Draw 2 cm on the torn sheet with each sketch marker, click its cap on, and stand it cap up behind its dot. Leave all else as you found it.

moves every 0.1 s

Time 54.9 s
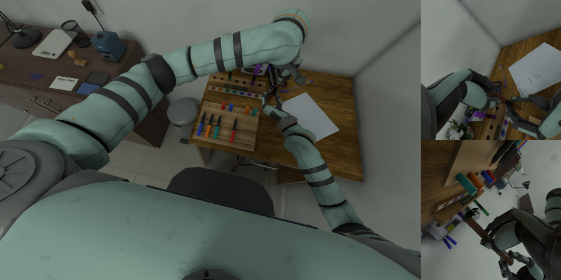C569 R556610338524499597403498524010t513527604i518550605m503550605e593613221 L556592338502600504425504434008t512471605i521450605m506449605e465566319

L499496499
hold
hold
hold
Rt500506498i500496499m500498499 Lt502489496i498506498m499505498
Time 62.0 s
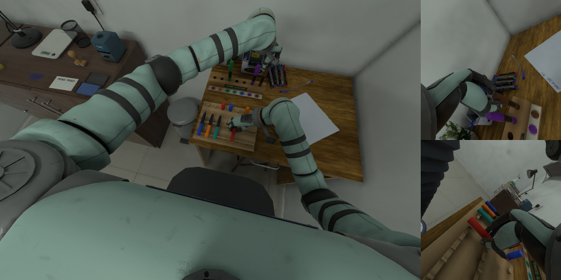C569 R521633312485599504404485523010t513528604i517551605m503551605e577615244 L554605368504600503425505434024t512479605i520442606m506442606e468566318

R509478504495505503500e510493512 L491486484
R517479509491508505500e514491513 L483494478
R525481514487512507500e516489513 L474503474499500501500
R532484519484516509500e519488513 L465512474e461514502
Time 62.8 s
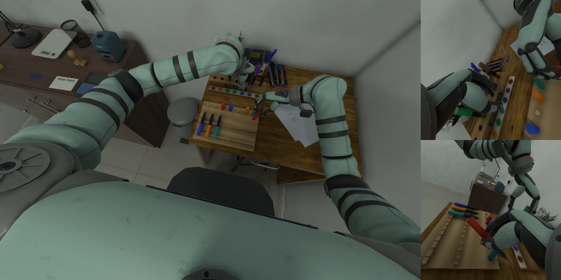C569 R546619324459588476426483565010t513528604i518551605m504551606e592605252 L527612349502600502425503434025t512479605i520442606m506442606e437577317

R544501509486515508500 L458525484498501501500
R544504507487514508500 L465523487498500502500
R543505505487513507500 L475519490
R543507504488513507500 L485514494499500501500
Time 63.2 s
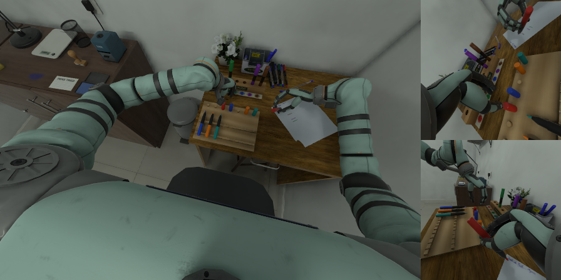C569 R565620328442575469444491582010t513528604i518551605m504551606e600601252 L512622344500600501425501434025t512479605i520442606m506442606e422582311

R540508503489512506500 L493508497
R533508503491509505500 L497504498
R524506502493507503500
R514505501496505502500
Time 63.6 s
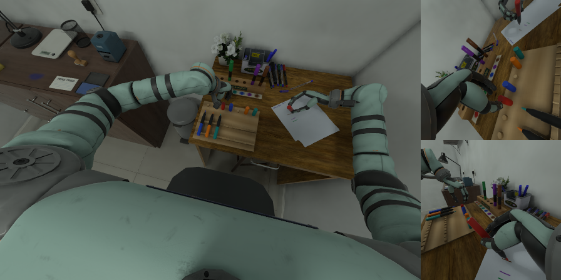C569 R580623330431565468457499590010t513528604i518551605m504551606e604597252 L510625343500600500425500434025t512479605i520442606m506442606e420583310

R506503500
hold
R500499499500500499500
hold
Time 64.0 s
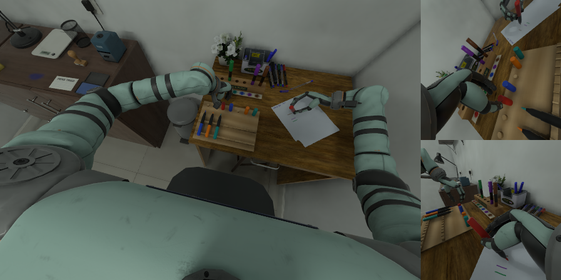C569 R582625330430564469459500591010t513528604i518551605m504551606e604597253 L511625343500600500425500434025t512479605i520442606m506442606e421583310

hold
R498501500 L499500499
R498503500 L499503499
R498504500 L499507499
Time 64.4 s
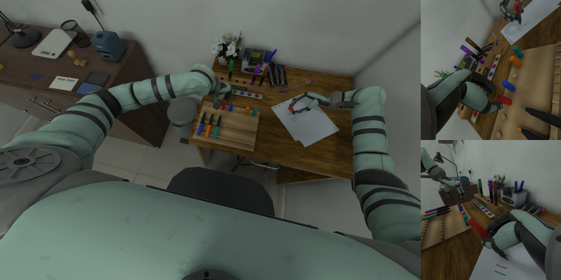C569 R582626330430565469459500591010t513528604i518551605m504551606e604597253 L510627343500600500425500434025t512479605i520442606m506442606e421583310

R497505499 L500510499
R495504498 L500511499
R495502497 L500510499
R494500496 L499508500
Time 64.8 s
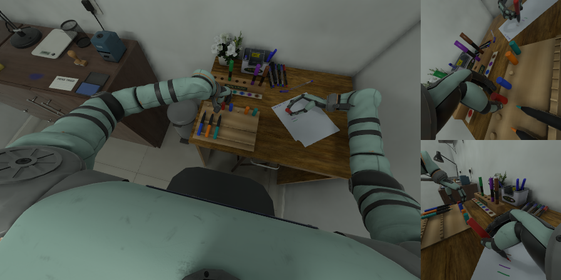C569 R580628330430565469459500591010t513528604i518551605m504551606e603598253 L511632343500600500425500434025t512479605i520442606m506442606e421586308

R493499496t500511497m500495498 L499505499
R492499496e495505498
R492498496e494505498
R492498495
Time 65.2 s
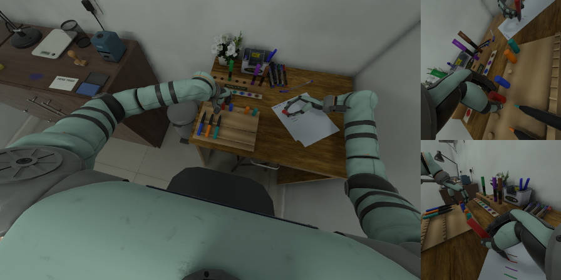C569 R577628328430565469459500591010t513528605i518551605m504550605e601600251 L511633343500600500425500434025t512479605i520442606m506442606e421586308

R493498496
R495495497
R498492498
R499488499
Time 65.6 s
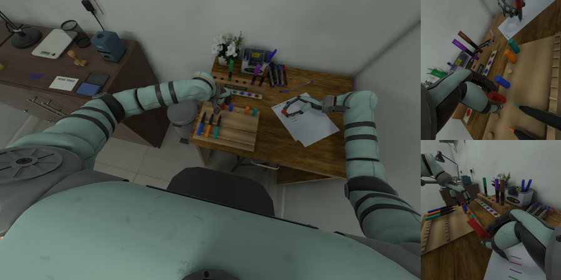C569 R575626327430565469459500591010t513528605i518551605m504550605e601601249 L511633343500600500425500434025t512479605i520442606m506442606e421586308

R499485500
R499489499
hold
hold
hold
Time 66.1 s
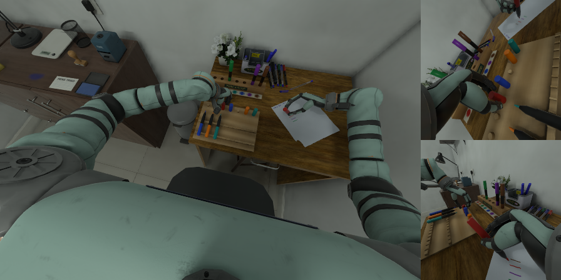C569 R575623327430565469459500591010t513528605i518551605m504550605e603600249 L511633343500600500425500434025t512479605i520442606m506442606e421586308

R498496500503499498500 Lt500492500i500506500m499506500
R497494500507498494500
R494491501512498489500 Li500506500m500506500
R492488501518497485500 Lt500493499i500506499m500506499
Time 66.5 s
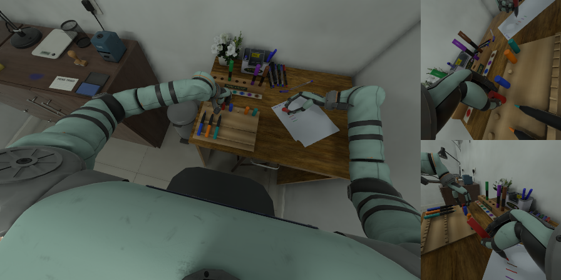C569 R574622328438574474457495590010t513528605i518551605m504550605e602601247 L511633343500600500425500434013t512473605i520447606m505447606e421586308

R489485501523495481500 Lt500497499i500506499m500506499
R487484501526494478500e490511492 Lt501496499i500502499m500502499
R487483501527493478500e486513492 L499497500t501491497i499502499m500503498
R487484501528493477500 L499494500t502486496i499504499m500504498
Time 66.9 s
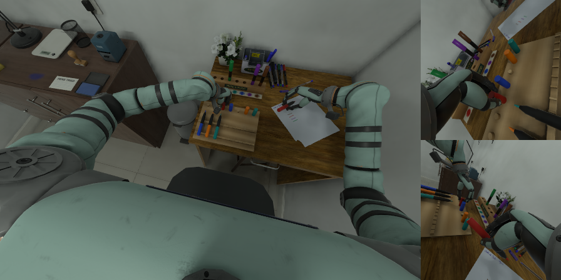C569 R570616330466594503445477580010t513528605i518551605m504550605e599605243 L511633343500600500425500434011t513473605i520449605m505449606e421586308

R487486502528494477500 L500490499t501486495i499505498
R487488501528494477500 L500486499i499506498m499506498
R487491501528494477500 L502480499t501489496
R487495501528494477500e474516483 L505474498
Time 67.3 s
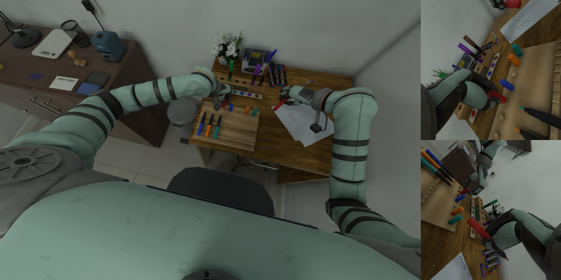C569 R566611332498590543428469562010t513528605i518551605m504550605e591612237 L511627343500600500425500434009t513470604i520449605m505449606e421584310

R488498501527494477500e474515480 L510468498m500506497
R488499501528494476500e478512477 L516462498
R489501502528494476500e483509476 L521456497
R490501502528494477500 L524451497
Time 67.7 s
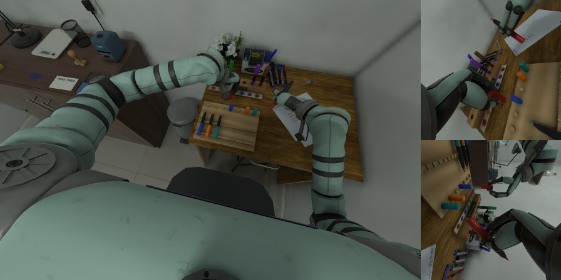C569 R562610335520561576413476542010t513528605i518551605m504550605e581617227 L518611343500600500425500434009t513471604i520449605m505449605e427577316

R490501502528494477500 L526449496
R490502502528494477500 L527450496
R491502502525494479500 L530454496500501500500
R494501502521495483500 L533459495
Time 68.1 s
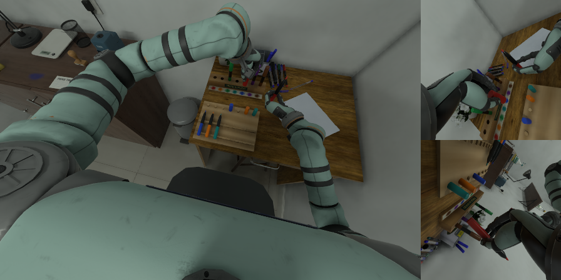C569 R558610336526522594405491529010t513528605i518550605m504550605e585616220 L528592342500600500425500434009t513471604i520449605m505449605e440564323

R496500502515497488500 L538468495
R497500501509498493500 L541477495
R498499500504499496500 L540486494
L536493495
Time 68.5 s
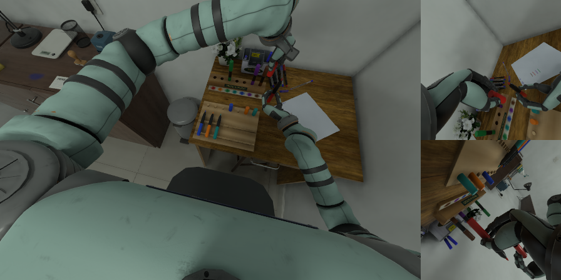C569 R556610337524499597403502524010t513528605i518550605m504550605e591614220 L548580339499600499424499435009t513471604i520449605m505449605e458555323

R499498499501499500500 L526496496
L516498497
L507499498t500489497i499507498
hold
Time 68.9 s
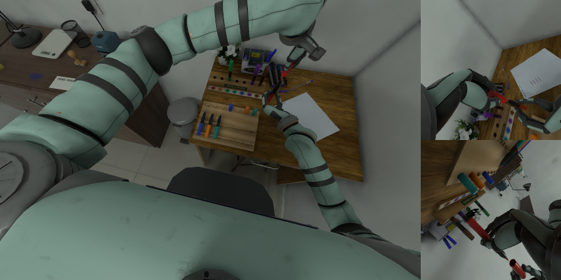C569 R556610337523498597403501523010t513528605i518550605m504550605e592613221 L556579339499600500424499435009t513471604i520449605m505449605e466553322

R498498499
hold
Rt502511496i500494498
hold
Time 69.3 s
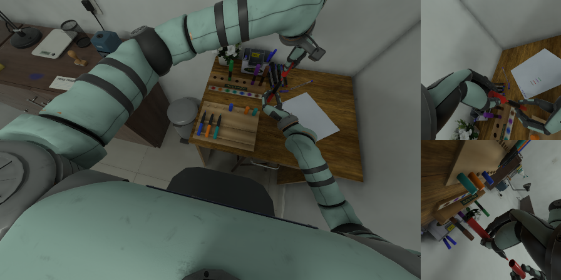C569 R556610337523498597403502523010t513528605i518551605m504550605e592613221 L556579339500600500424500435009t512471605i520450605m505449605e466553322

L499500500
L499502500
L499506499501500499500
L499511498
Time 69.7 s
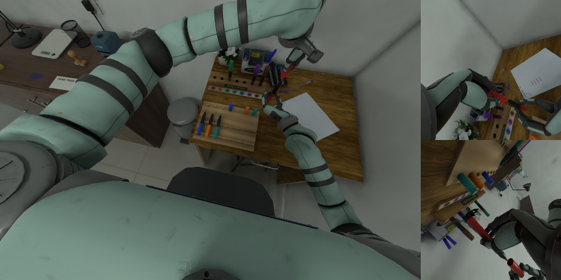C569 R556610337523498597403502523010t514528604i518551605m504550605e592613221 L556581339500600501424501435009t512471605i520450605m505449605e466555322

L499512499
L499510499
L499507499
hold
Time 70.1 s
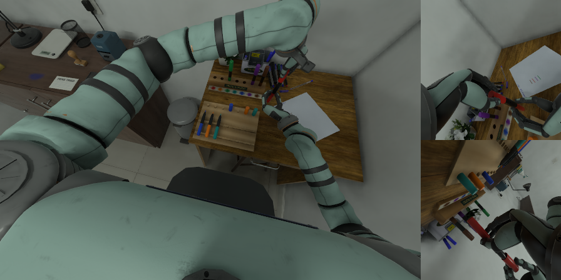C569 R556610337523498597403502523010t514528604i518551605m504550605e592613221 L556586339501600501424501435009t512471605i520450605m505449605e465558321

hold
hold
Rt500512496i499493497 L499502499t501487495
Rm500495497 L499506499t501486495
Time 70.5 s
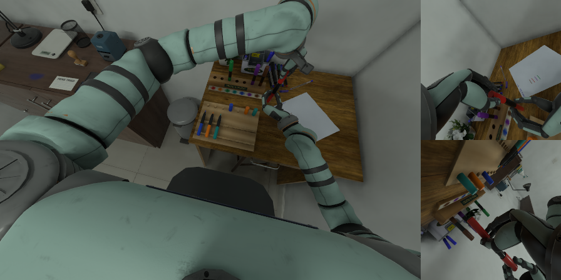C569 R556610337523498597403502523010t514528604i518551605m504550605e592613221 L557587339501600501424501435009t512471604i520449605m505449605e465558321

L498509499i498507498
Rt500513496 L498511499
L498509499
L499506499
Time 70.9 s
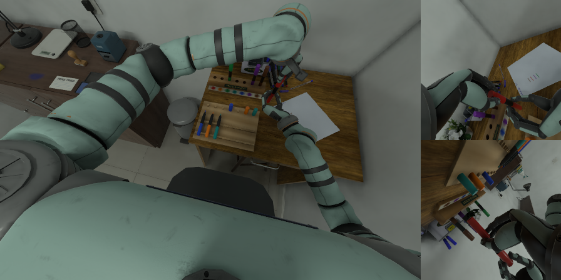C569 R556610337523499597403502523010t513528604i517551605m503550605e592613221 L556591339501600501424501435009t512471604i520449606m505449605e465561320

hold
L498501499
L498498500
L498496500
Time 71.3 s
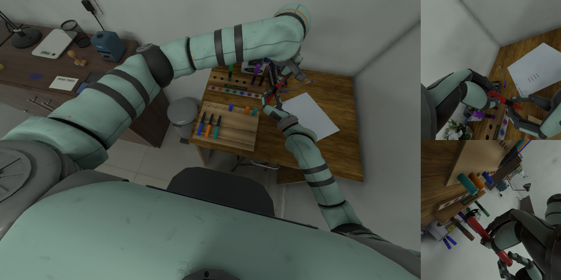C569 R556610337523498597403502523010t514528604i518551605m503551605e592613221 L557591339501600501424501435009t512470604i520449606m505449605e465561320

L498497499
hold
hold
Rt500509497i500494498m500496498 Lt501489496m500505498
Rt500503499i500498499m500499499 Lt500491497i499506498m500504499
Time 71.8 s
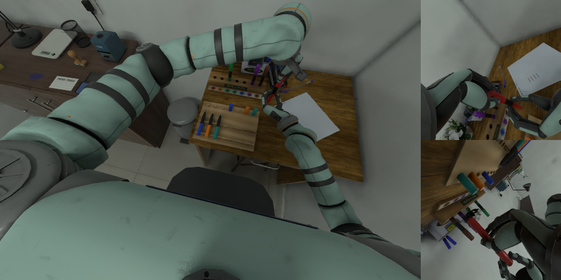C569 R556610337523498597403502523010t513528604i517551605m503551605e592613221 L556591339501600501424501435009t512471604i520449606m505449605e465561320

R499498498t500499500i500501500m500501500 Lt500492498i499505498m500503499
Rt500499500i500502500m500501500 L499498499t500493498
R498498498t500498500i500502500m500502500 Lt501494498i500504498
R498498498t500498500i500502500m500502500 Li500503499m500502499
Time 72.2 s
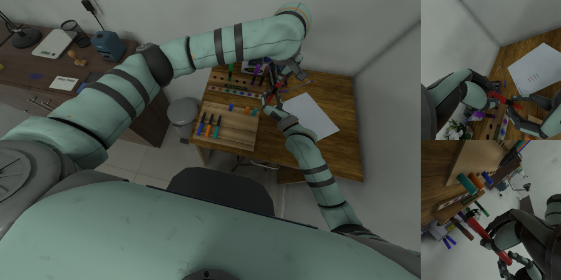C569 R556610337523498597403502523014t513526604i518553605m503552605e592613220 L556591339501600501424501435010t512471605i520449605m505449605e465561320

R498498497t500496500i500504500m500504500 Lt501495498
R498499495499500500500i500502500 L498498500t501495499
R494500490497500500500t500497500i500502500m500503500 L493499502
R489500485494500502500t500498500i500501500m500502500 L487499505500500499500
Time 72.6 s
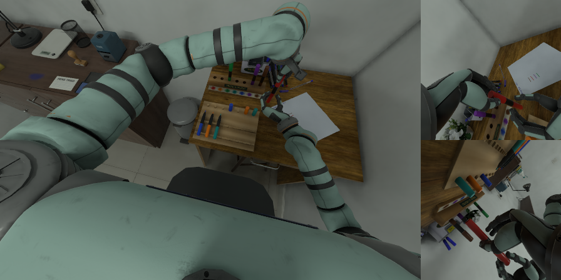C569 R555611335523501597403502523021t513523604i518556605m503556605e590614218 L555591339501600501424501435010t512472604i520449605m505449605e464561321

R482501483489499504500i500502500e472510488 L478499510
R475503484483499505500e464512493 L468499515501500499500
R469504486476499508500e461511504 L459500520
R466505488471498510500e470508517 L453501523500500499500
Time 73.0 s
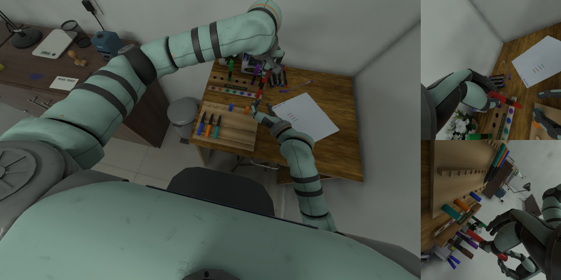C569 R545613328521527594402499522023t513522604i518557605m503557605e575619215 L543592346502600502424503435010t512472605i520449605m505449605e451563323

R464506490469497510500e490503530 L451501524500500499500
R464507491468498510500e501499539 L451501524501500499500
R464507492467498511500e505495545 L452501524t501495499
R464507492467497511500e508492548 L452501524
